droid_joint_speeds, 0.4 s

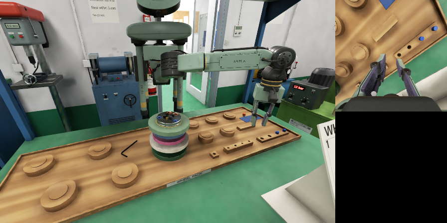R joints 0 110 -90 77 110 -94 -78, 669 380 99, 0 -1 -100, 40 92 -1, 27. Torso joints 616. Base. Camera 1175 -23 418, -89 6 -45, 7 100 -1

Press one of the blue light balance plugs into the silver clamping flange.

[-0.66, -0.17, -0.17, -0.66, -0.15, 0.01, -0.03, 0.77, 0.003, 0.000, 0.000, 0.000]
